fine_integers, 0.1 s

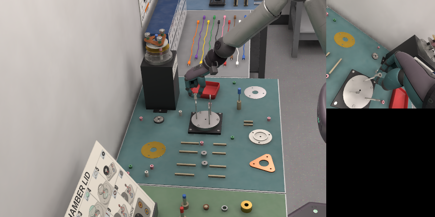R 607 -51 148, 0 0 -100, 100 1 0, 0, tips 16 36 124, 16 58 125, 7 45 63, -10 43 56, -22 42 51. Base. Camera 308 1378 1180, 23 -77 -60, -97 -23 -8
60747,-5080,14774,22135,22278,27,39,1582,3584,12412,1587,5752,12524,653,4495,6311,-1025,4261,5565,-2181,4154,5108,0,0,0

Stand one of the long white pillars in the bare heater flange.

60740,-5048,14550,22130,22277,25,0,1793,4939,11980,1806,4366,12018,649,4494,6297,-1039,4288,5518,-2127,4108,5153,-14,0,0
